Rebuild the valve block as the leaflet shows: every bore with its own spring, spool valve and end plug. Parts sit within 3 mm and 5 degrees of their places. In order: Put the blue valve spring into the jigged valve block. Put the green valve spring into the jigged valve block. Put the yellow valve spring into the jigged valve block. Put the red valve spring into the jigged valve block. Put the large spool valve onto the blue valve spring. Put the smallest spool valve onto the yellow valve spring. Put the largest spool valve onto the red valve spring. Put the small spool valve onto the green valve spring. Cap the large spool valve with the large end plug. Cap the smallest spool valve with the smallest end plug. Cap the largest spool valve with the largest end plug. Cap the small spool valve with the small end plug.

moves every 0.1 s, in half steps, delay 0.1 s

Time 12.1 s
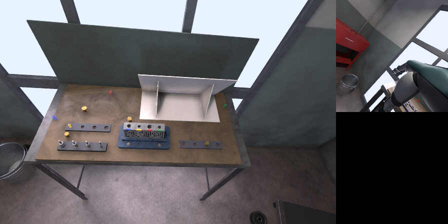C553 R394651253470588536451453574096t515488623i521606624m504606625e390555266

hold
Rm500498500
Ri498500500m500481499
Ri496500500m500456485
Ri495500500m501445462
Rm502459456
Ri498500500m502482469
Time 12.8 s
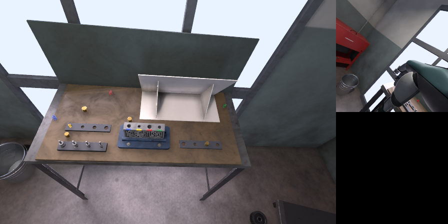C553 R394651253470588536451453574073t515488623i516605624m505548591e390555266

Rm501496487
Rm500499494
Rm500500495
B502500495
B507500482
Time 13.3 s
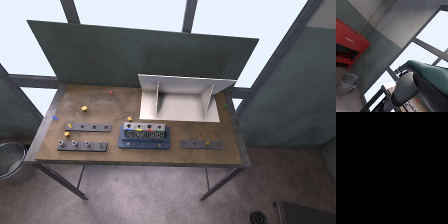C553 R395651253470588536451453574072t515488623i516605624m506544575e390555267

R501500502 B514500464
B520499449
B524499438
B525498434
R502500499 B525498434
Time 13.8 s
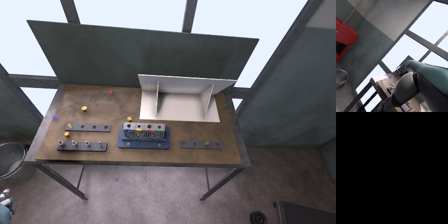C553 R410651271478588541466453582072t515488623i516605624m506544574e408555285

B523499441
B519499453
B513499466
B507500484
R498498497 B509500500
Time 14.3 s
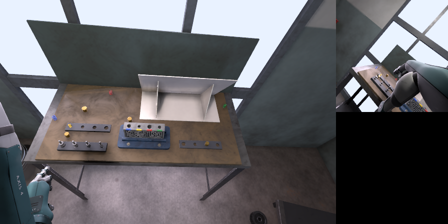C553 R425651284484588544480454586072t515488623i516605624m506544574e425555297

B521500511
B536500518
B547501523
B550501525
B546501522
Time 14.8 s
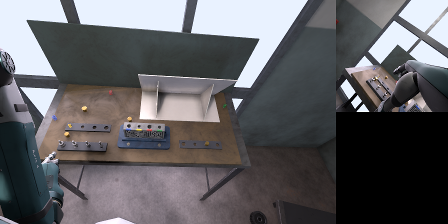C553 R426651301481588543474454585072t515488623i516605624m506544574e425555314

B535500516
B520500509
hold
hold
hold
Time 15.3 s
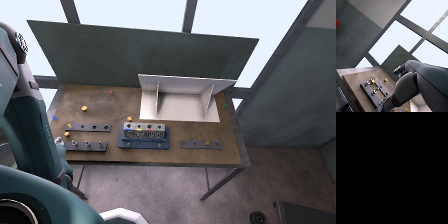C553 R425651309480588542471453584072t515488623i516605624m506544574e425555323

hold
hold
hold
hold
R494488512500502503500t500507502i499494502
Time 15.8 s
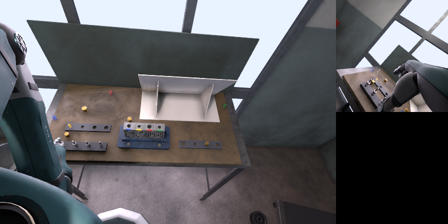C553 R426651309480588542471453584072t515488623i516605624m506544574e425555323

R488480533495504507500t500512501i500489501
R479486560490510513500i500488501
R471500579486514521500t500511500i500489500
R468510585484516525500t500511500i500489500
R468516579484518528500t500512500i500488500
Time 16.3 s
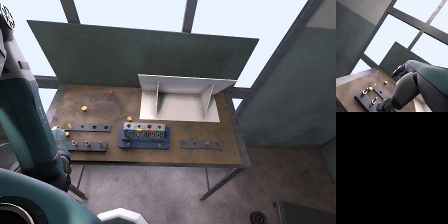C553 R419649325471588537486458590047t515504625i515588626m506544574e425540324

R472520574484518528500t500512500i500489500
R475522568483518526500t500511500i500489500
R475524566483518526500t500510500i500488500
R474526564483518526500t500509500i500493500
R473528562483518526500t500508500i500494500
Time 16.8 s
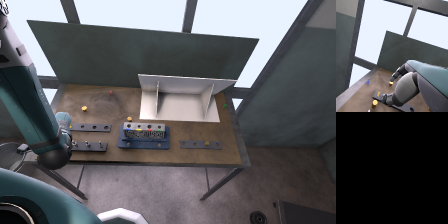C553 R411656343454584529512473596022t515521625i515571626m506544574e426536324

R471532564483518526500t500502499i500494499
R470538565484518525500t501515496i502480495m500500498
R467544565484518525500t500505499i500495499m500499500
R463552563484516525500t501516496i502487496m500500498
R460558560486514521500t499495502i498510503m500500501
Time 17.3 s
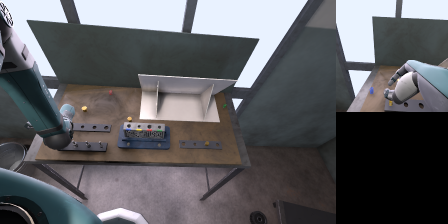C553 R401667361438574526532493595003t516533622i517558623m506543573e425544324

R467552542491508515500
R477540523495504507500
R490522510498500501500t500496501i500504500
hold
hold
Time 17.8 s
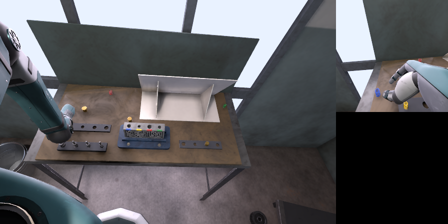C553 R395676367434571525535500594013t515527625i516567625m506544574e423553322

hold
R488510504500498500500
R473524508500496500500
R463532511500494500500
R462532513500494500500
R469526509500496500500
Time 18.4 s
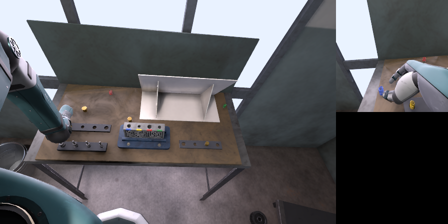C553 R389681369433571523532500595014t515526625i516567625m506544574e421559320

R479518506500496500500
R490512503
R496506501
R498502501
hold
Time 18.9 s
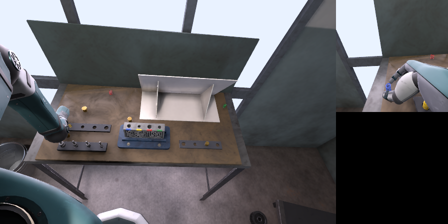C553 R384685370433571521530500596014t515526625i516567625m506544574e420563318

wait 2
Rt500507500i500496500
hold
Rt500506500i500496500
Rt500505500i500496500
Rt500505500i500496500
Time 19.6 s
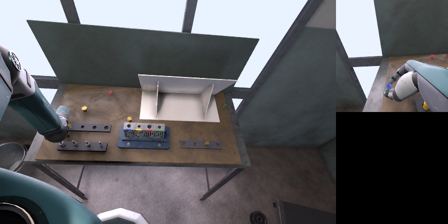C553 R384685370433571521530500595005t515533625i516563625m506544574e420563319

Rt500505500i500496500
Rt500502499i500498499
Rt501506498i501494498m500500499
Rt501510496i502490496m500500497
hold
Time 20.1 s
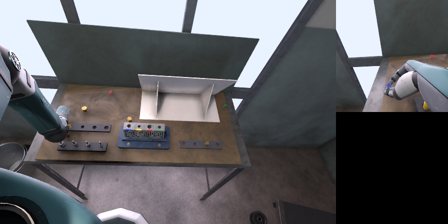C553 R384685370433571521530500595002t515535625i516561625m506544574e420563319

Rt500510496i501490497m500500497
Rt501510497m500500497
R500490500m500500497
R500474500m500500497
R509456498500502500500
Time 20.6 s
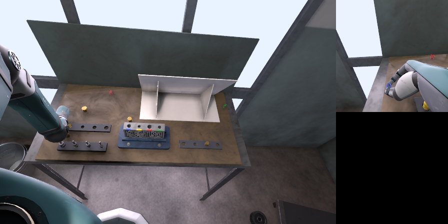C553 R384683370433571521530500595001t515536624i516560625m506544569e419560319

R522442493500504500500m500500497
R544436485500508500500
R568438479500512500500
R584444474500514500500m500500497
R592452471500516500500
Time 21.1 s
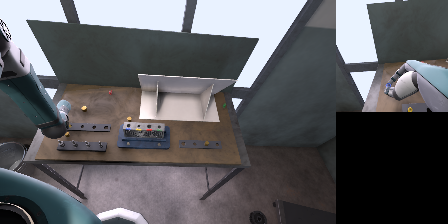C553 R396668367434571526536500593001t515536624i516560625m507544565e425543324

R594460471500518500500
R597466471500520500500
R599470470500522500500
R600474469500522500500
R602476470500524500500
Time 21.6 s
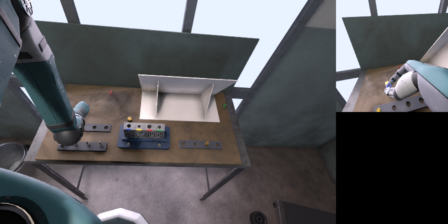C553 R422657359440571537552500585001t515536624i516560625m507544563e440535328

R603480469500524500500
R603482469500526500500
R603484469500528500500
R603486469500528500500
R605490468500530500500
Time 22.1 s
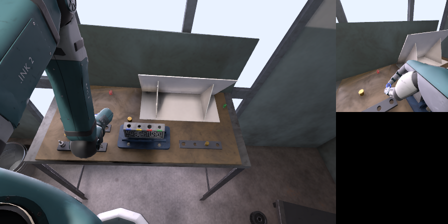C553 R449652351450571550571500571001t515536624i516560625m507544563e460533329

R605494468502530499500
R603500469502530499500
R593508472500528500500
R574516477500522500500
R550518486500514500500
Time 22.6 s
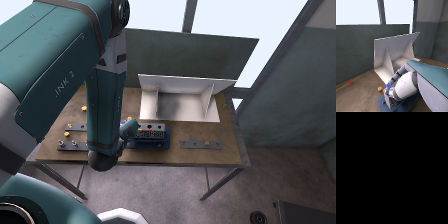C553 R475652343464570561586500550001t515536624i516560625m507544563e481536326

R525514493
R509506498499502498500
hold
R502500499
hold
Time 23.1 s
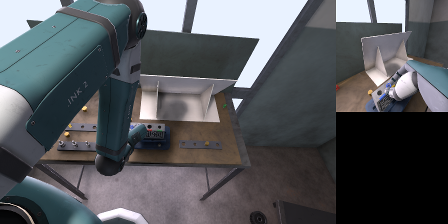C553 R480654342467571563589500546001t515536624i516560625m507544563e484537325

hold
R488506520500496500500
R477512539500492500500
R477518539500492500500
R486520527500494500500
R493514513
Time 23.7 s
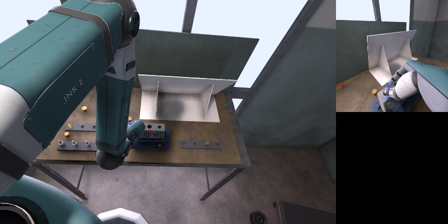C553 R476657349464571561586500551001t515536624i516560625m507544563e479539326

R498508504
hold
hold
hold
R500500500
R500504500
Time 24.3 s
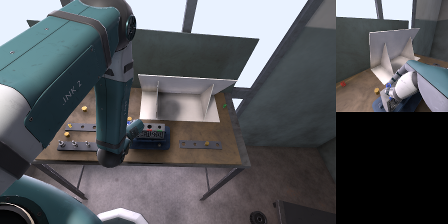C553 R476659350463571561586500551001t515536624i516560625m507544563e479540326

R500508500
R500508500
hold
R500502497
hold
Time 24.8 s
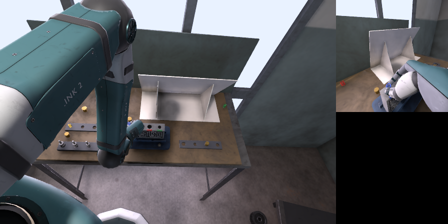C553 R476661350463571561586500551001t515536624i516560625m507544563e479541326

R500500500
hold
R500502500
R500508500
R500510500
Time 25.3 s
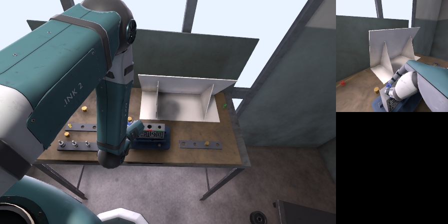C553 R476661350463571561586500551001t515536624i516560625m507544563e479542326

hold
hold
hold
R500498500t501505499i501495499
Rt500499500i500499500
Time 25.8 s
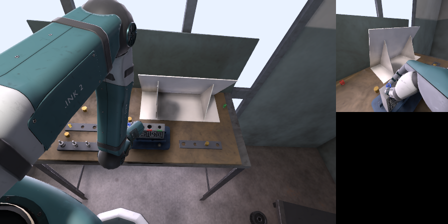C553 R476662350463571561586500551001t515536624i516561625m507544563e479543326

R500498500t500498500i500502500
R500494500t500496500i500504500
R503476500t500493500i500506500m500500502
R507454502m500497504
R525434506500506500500i499502500m500499507
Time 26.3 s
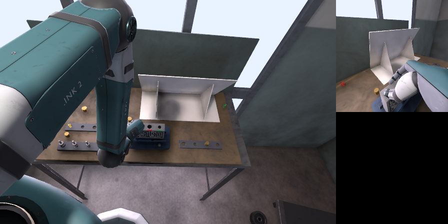C553 R477657350464571561586500551011t515529624i516566625m507543565e479537326

R544418511500510500500m500500506
R562416514500514500500i500499500m500501504
R575420520500516500500
R581426522499516498500m500500502
R586430521497516500500m500500502
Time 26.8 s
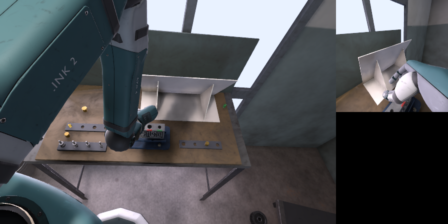C553 R494635354472571564592500540012t515527624i515566625m507543571e488513318

R589432522498516501500m500500502
R590434520500516500500m500501502
R591438522499516498500
R594440522499514498500
R594440522499514498500
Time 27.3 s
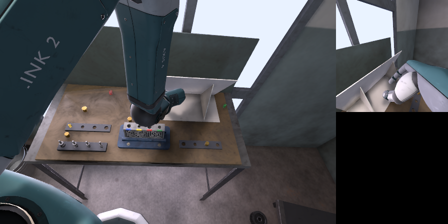C553 R518618360482572567597500526013t515527624i515566625m507543574e494495305

R597440523499514498500
R597444523497512500500
R597444523497512500500
R598446524499512498500
R600448523499512498500
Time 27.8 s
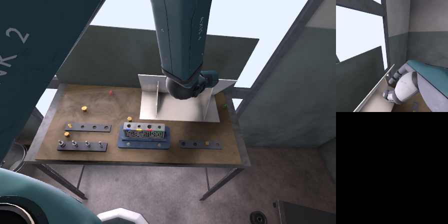C553 R543603367489573568599500515013t515527624i515566625m507543574e497487296

R600448523499510498500
R601450522499510498500
R601452522499510498500
R601454524500510500500
R603456523500508500500
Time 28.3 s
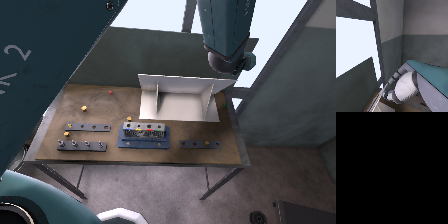C553 R570590374496574568600500506013t515527624i515566625m507543574e503488292

R603458523499508498500
R603462523499508498500
R600466523500508500500
R582476517500506500500
R560486511502504499500
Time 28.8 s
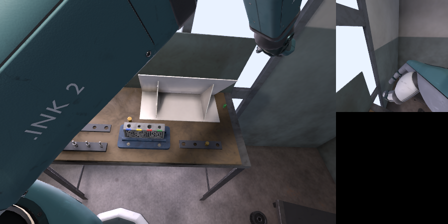C553 R596581380500574567600501500013t515527624i515566625m507543574e511497293

R534492504
hold
R500500497500500500500
hold
hold
hold
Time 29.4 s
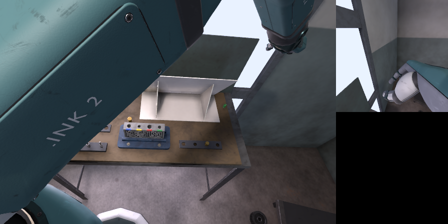C553 R600580381501574567600500498013t515527624i515566625m507543574e512500293

R500504500
R500510500e500510500
R500518500e500518500
R500524500e499526498
R500530500e500530500
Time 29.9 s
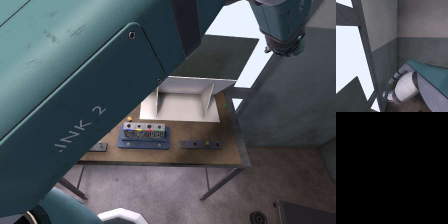C553 R600583381501574567600500498013t515527624i515566625m507543574e512504293

R500536500e500536500
R500542500e500540500
R500550500e501546502
R500548500e501544502
R500542500e500540500
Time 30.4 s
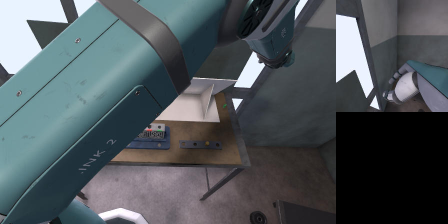C553 R600595381501574567600500498013t515527624i515566625m507543574e513515294

R500536500e500538500
R500538500e500538500
R500536500e500538500
R500538500e500538500
R500538500e500538500
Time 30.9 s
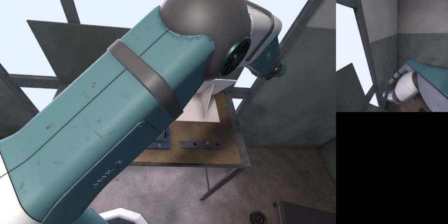C553 R600606381501574567600500498013t515527624i515566625m507543574e513525294

R500536500e500538500
R500540500e500540500
R500540500e500540500
R500540500e500540500
R500538500e499538498
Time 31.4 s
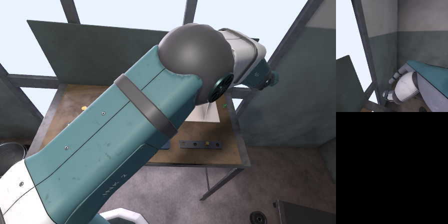C553 R600616381501574567600500498013t515527624i515566625m507543574e513536294

R500538500e500538500
R500534500e499536498
R500538500e500540500
R499542498e500542500
R500544500e500542500
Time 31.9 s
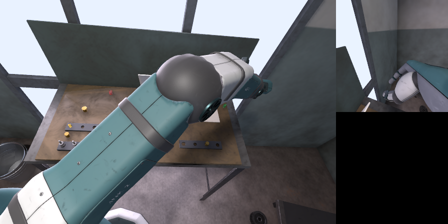C553 R600627381501574567600500498013t515527624i515566625m507543574e513547294

R500538500e500540500
R500540500e500540500
R500540500e500540500
R500540500e500540500
R500538500e500540500
